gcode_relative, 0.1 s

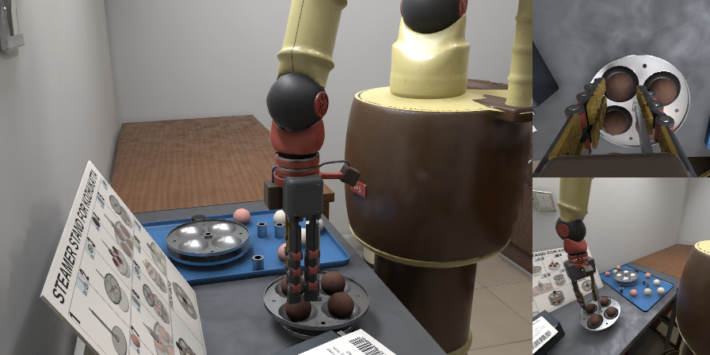R 483 271 88, 0 0 -100, -17 -99 0, 41. Camera 799 912 490, -37 -88 -31, -92 39 -2

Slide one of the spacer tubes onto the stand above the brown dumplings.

G91 G1 X-1.7 Y-16.9 Z13.3 A0.0 B-0.1 C1.9 S36.6
